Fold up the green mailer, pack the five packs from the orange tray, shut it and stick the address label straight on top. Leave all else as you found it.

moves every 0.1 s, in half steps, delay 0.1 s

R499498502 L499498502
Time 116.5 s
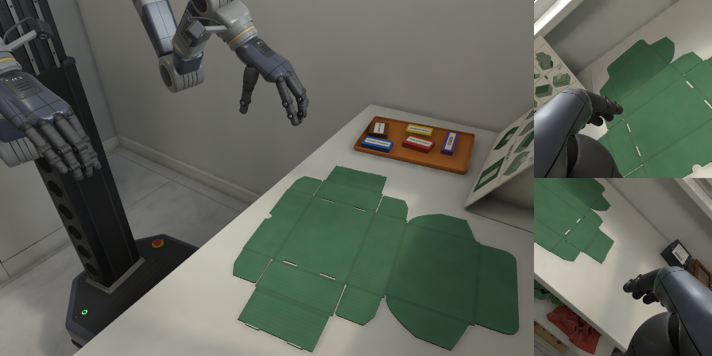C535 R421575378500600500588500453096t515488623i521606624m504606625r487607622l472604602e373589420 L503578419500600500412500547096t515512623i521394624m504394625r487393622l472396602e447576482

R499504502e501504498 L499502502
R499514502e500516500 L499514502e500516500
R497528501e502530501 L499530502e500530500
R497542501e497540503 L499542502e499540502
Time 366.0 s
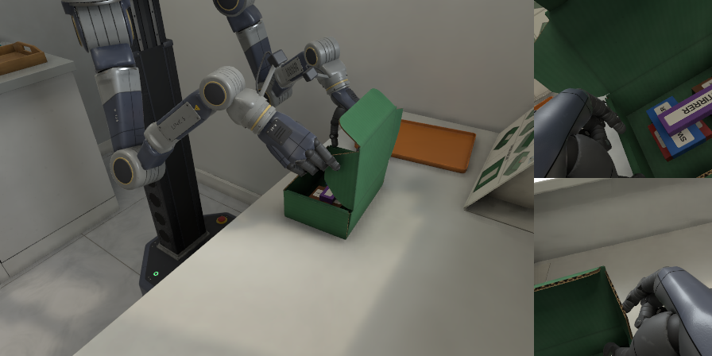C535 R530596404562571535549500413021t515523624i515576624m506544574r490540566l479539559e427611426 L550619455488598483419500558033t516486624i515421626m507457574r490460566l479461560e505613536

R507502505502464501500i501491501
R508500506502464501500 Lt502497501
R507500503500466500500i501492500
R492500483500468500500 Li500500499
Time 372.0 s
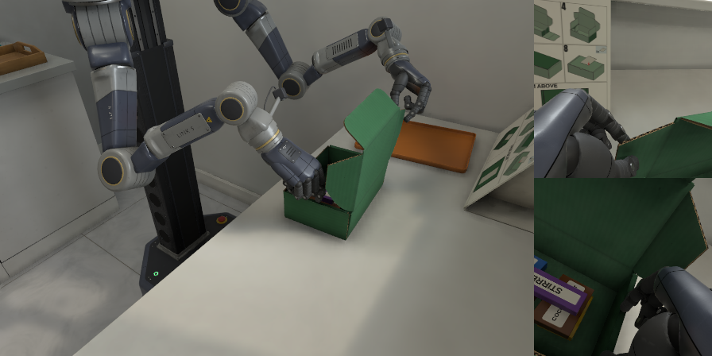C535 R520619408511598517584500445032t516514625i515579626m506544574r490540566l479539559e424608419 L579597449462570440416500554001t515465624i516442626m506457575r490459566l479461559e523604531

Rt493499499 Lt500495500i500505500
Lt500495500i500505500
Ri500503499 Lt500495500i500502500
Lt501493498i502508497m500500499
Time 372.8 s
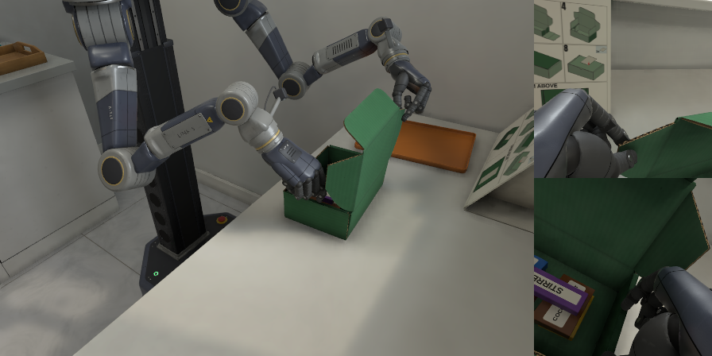C535 R520619408511598518584500445033t515514624i515581625m506544574r490540566l479539559e424608419 L579597449462570440416500554000t515459624i517448625m506457572r490459564l479461557e523604531

Rt498503500i500497500 L485500504500478500500m500500497r500500497
Rt500508499i500491499m500500498r500500498l500501498 L478500506500468500500m500500497l500500498
Rt501514498i501486498m500500497r500500497l501500497 L475498507502466501500m500500497r500500497l500500498
Rt501515498i501485498m500500497 L474498504502466501500
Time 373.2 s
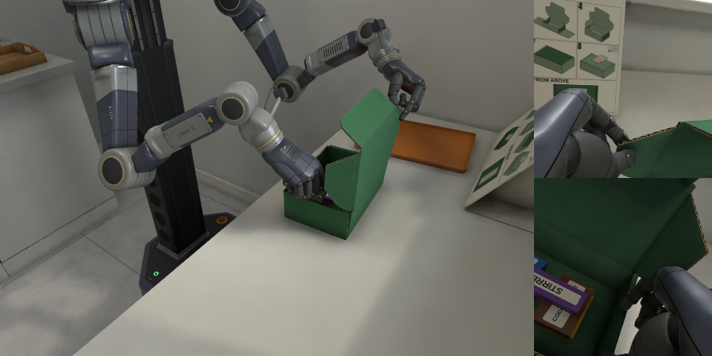C535 R520619408511598518584500446031t515515624i515578625m506544573r490540565l479539558e424608419 L577597451473570434408500538000t514459624i516448625m506457568r491460561l479460555e515609532

Rt500511499i500493499m500500497r500500497l501500497 L476500501500464500500m500500497r500499497l500499498
Rt499498501i499511502m500500503r500500502l500500502 L475502498500464500500
Rt499497501m500500502 L474502495500466500500m500500497l500499498
Rt498497501i499510501m500500504 L473502493500466500500t507469484m500499498r499499498
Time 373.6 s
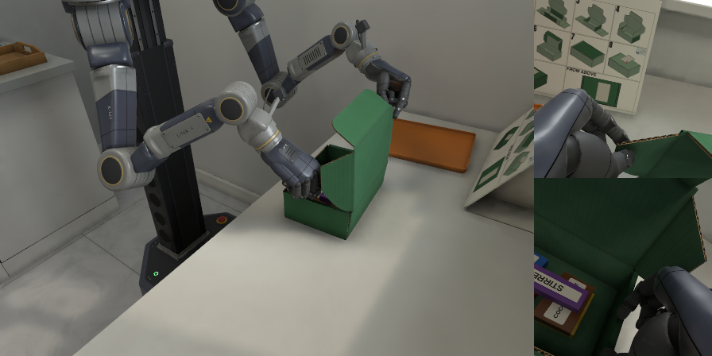C535 R519619408511598518584501446026t516516624i516571625m506543572r491540563l479539557e424608419 L573596452492571430401500512000t513458623i516447625m507457565r491459558l479459552e507612532

Rt499497500i499509500r500500502 L472502490502466501500
Ri499508500l500500501 L471504487502466501500
L471502486502466501500
Rt499498501i500505501 L468504482501466503500
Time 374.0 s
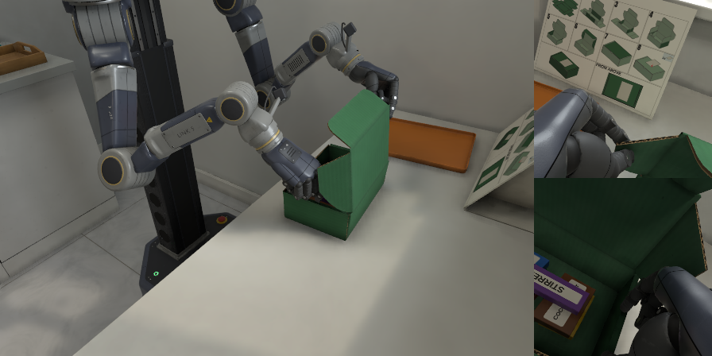C535 R520619407511598517584500446032t515514624i515579625m506544575r491540566l479539559e424608419 L569596451511571430401500485000t513458623i516447626m507456564r490458556l478459551e502614529

L466504479500466500500
L471504481500474500500e505496483
L484502487502488501500
Ri500501500
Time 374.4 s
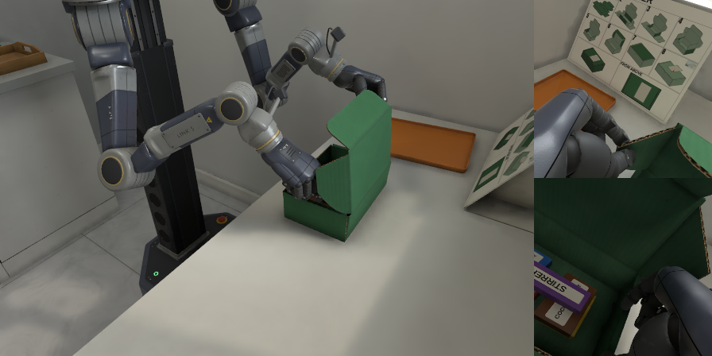C535 R520619407511598517584500446034t515514625i515582626m506544575r490540566l479539560e424608419 L565596449526570434407500464000t515458624i516447625m507456564r490458556l478459551e503613526

Ri500500499
Rt499499500
Ri500499499 L493502495t503483493i503518492
Ri500498500 L488502493t499500500i500501500
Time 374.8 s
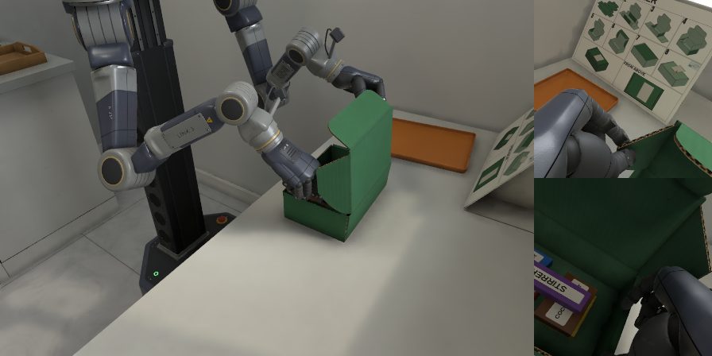C535 R520619407511598518584501446034t515514624i515582625m506544575r490540566l479539560e424608419 L564596448526571434407500463000t515459624i517447626m507456564r490458556l478459551e503613526

L483502493t500502500i499499500
L485500494t499503500i498498500
Ri500499500 L487498495t500504500i499498499
L487498495t500508500i499494498m500500502r500501502l500501502
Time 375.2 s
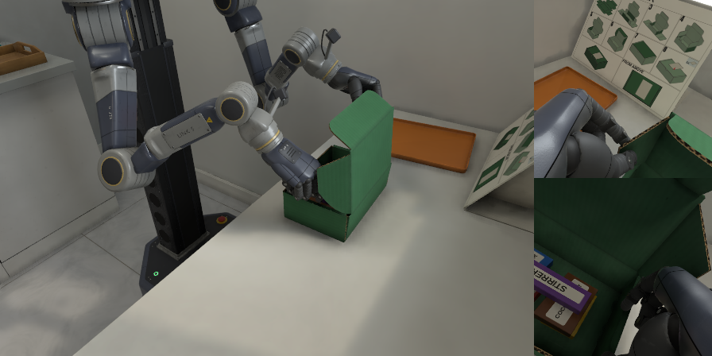C535 R520619407511598518584501446033t515514624i515580625m506544575r490540566l479539560e424608419 L562596447526571434407500464000t515461624i516442627m507456564r490458556l478459551e502613526

Ri500498501 L486500496500508500500t500514500i499486497m500501505r500503503l501502503
L490500498500522500500t500513500i499487497m500501504r500501506l500501505
L494500499500532500500i500490498m500502505l500501503
Rt499500501i500499500 L493500501500536500500m500500506r500500503
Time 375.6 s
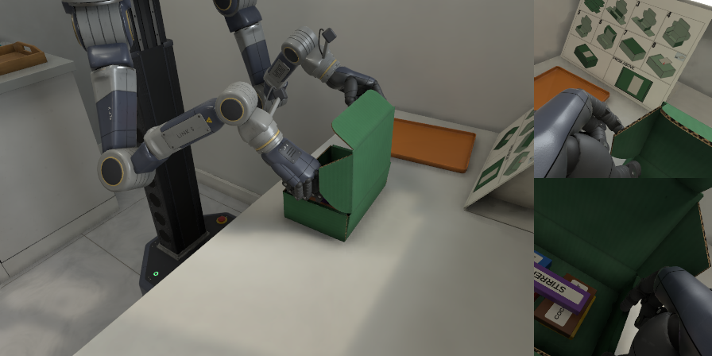C535 R520619407511598517584500446033t515514624i515579626m506544575r490540566l479539560e424608419 L559596447516571431403500477020t515475624i515424624m507457568r490460561l478460556e501614528

L494500499500536500500i500501500r500500502l500500502
L494500498500536500500i500504500m500499504r500500502l501500502
L495500496499536502500i500506501r500500502
L496500494499536502500i501508501r500500502l501500502
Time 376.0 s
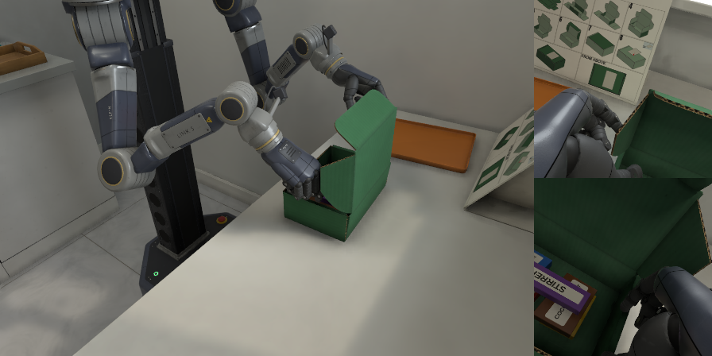C535 R520619407511598518584501446032t515514625i515579626m506544575r490540566l479539560e424608419 L558596446497571430400500504022t515477624i514423624m507457574r490460564l479461558e501615531

Rt499500500i500501500 L496500494500536500500i501508501r500500502
L497500492500536500500i501508500
L499500491500536500500i501508500l500500501
L499500491500536500500i501507500
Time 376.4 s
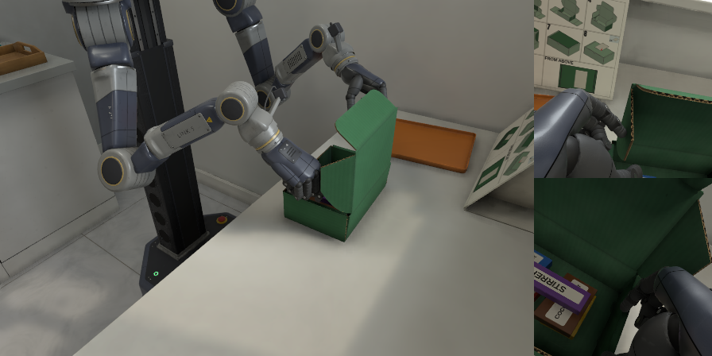C535 R520619407511598518584501446032t515514625i515579626m506544575r490540566l479539560e424608419 L557596445478571433405500531019t515477624i515429625m507457574r490460566l479461559e505613532

Rt499500500 L507500505500534500500
L521500528500532500500
Ri499501499 L537498542497524501500
L546498541497516501500
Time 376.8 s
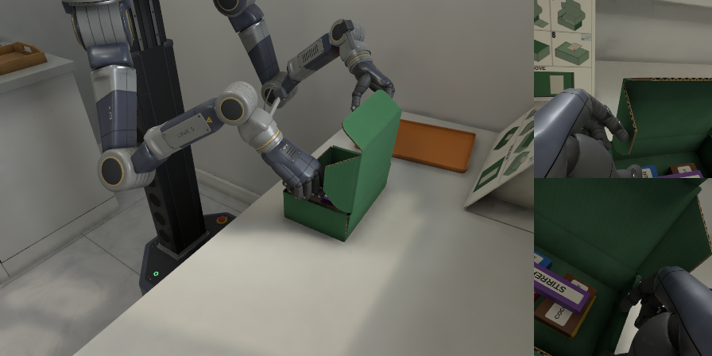C535 R520619408511598518584500446032t516514625i515579626m506544575r490540566l479539560e424608419 L561596450464571439414500551017t515477624i515433625m507457574r490460566l479461560e511611533

L538498527500508500500i500500499
L519498512i500498500
Rt498499500 Li500497500
Ri501500501
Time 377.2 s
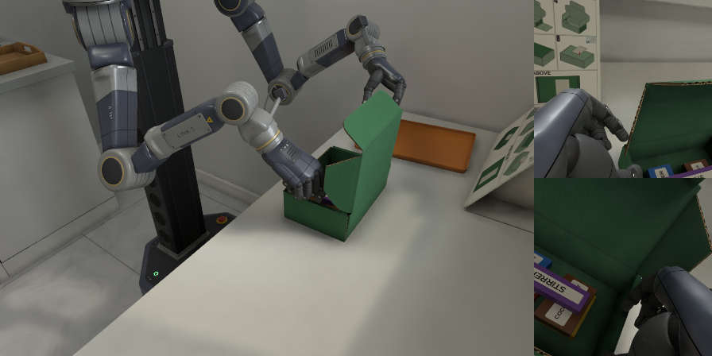C535 R520619407511598518584501446032t516514624i514580625m506544575r490540566l479539560e424608419 L566596454461571441416500555018t515477624i515432625m507456574r490460566l479461560e514610533

hold
hold
R486482483502502496500t498503500i500497500 L520498493501504492500t500504500i499496500
R474450463505504493500t498505500i500495500 L538494488501508483500i499495500e530482502
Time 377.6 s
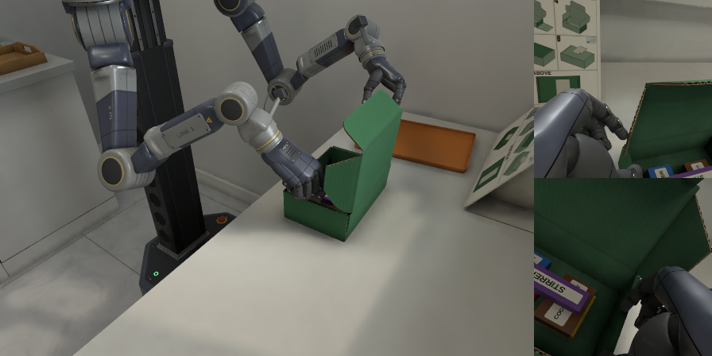C535 R519618406511598518584500445032t515514624i515579626m506544575r490540566l479539560e424608419 L568596453462572441417502555019t515477624i515430625m507456574r490460566l479461560e515609533

R478430449509500484500t500505500 L534490486500508478500i500496500
R487430449512492477500t501512498i501488498m500500498r500501499l500500499 L522490490499506476500
R503432447510490472500t501501500i500499500m500500499r499500500l500501500 L513488490500504474500
R522434444506492470500m499500500l500500501 L510488491501502472500
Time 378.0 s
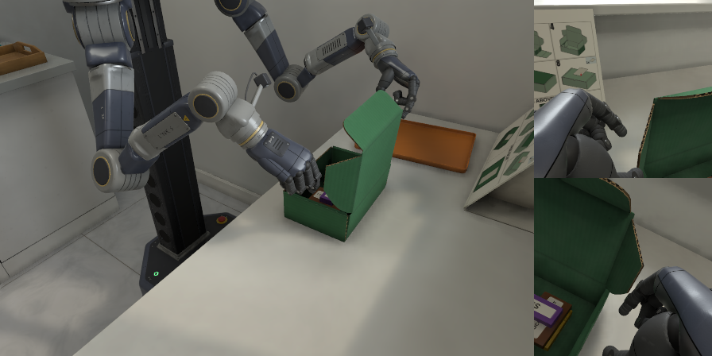C535 R517603395525593526585491448018t515524623i516569624m506544573r490540566l479539559e422605414 L574594451472578443421515560024t515480624i515426625m507456574r490460566l479461560e519607533

R540444447502494470500t500496501m500500501l500500501e511478470 L510490491501502472500
R552456455498494469500e514482478 L511490489500504474500
R557470468494494469500 L511488489498504473500
R556482480490494472500 L508488491500502474500
